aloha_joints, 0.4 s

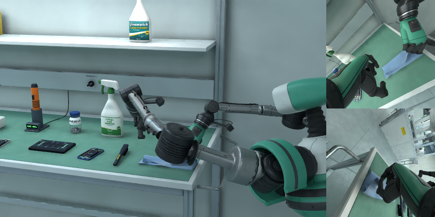R joints 121 -3 -90 61 120 -60 -75, 567 223 853, 37 19 -91, -58 82 -6, 0, tips 18 41 106, 19 52 108, 7 45 63, -10 43 56, -22 42 51. L joints -25 118 57 73 129 -74 -40, 621 371 950, 0 1 -100, -69 73 1, 29, tips 16 -17 107, 16 -78 108, 6 -44 75, -10 -40 66, -21 -39 59. Torso joints 80. Camera -735 1039 1493, 84 -46 -27, -48 -88 0
[-0.432, 2.061, 1.002, 1.274, 2.259, -1.285, -0.706, 0.30, 0.016, -0.017, 0.107, 0.016, -0.078, 0.108, 0.006, -0.044, 0.075, -0.010, -0.040, 0.066, -0.021, -0.039, 0.059, 2.108, -0.061, -1.567, 1.062, 2.097, -1.046, -1.301, 0.00, 0.018, 0.041, 0.106, 0.019, 0.052, 0.108, 0.007, 0.045, 0.063, -0.010, 0.043, 0.056, -0.022, 0.042, 0.051, 0.080]

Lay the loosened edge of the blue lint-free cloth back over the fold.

[-0.432, 2.061, 1.002, 1.274, 2.259, -1.285, -0.706, 0.31, 0.015, -0.016, 0.107, 0.016, -0.078, 0.108, 0.006, -0.044, 0.074, -0.010, -0.040, 0.065, -0.021, -0.039, 0.059, 2.089, -0.081, -1.583, 1.088, 2.069, -1.006, -1.266, 0.00, 0.018, 0.047, 0.103, 0.020, 0.046, 0.104, 0.007, 0.045, 0.063, -0.011, 0.043, 0.056, -0.022, 0.042, 0.051, 0.080]
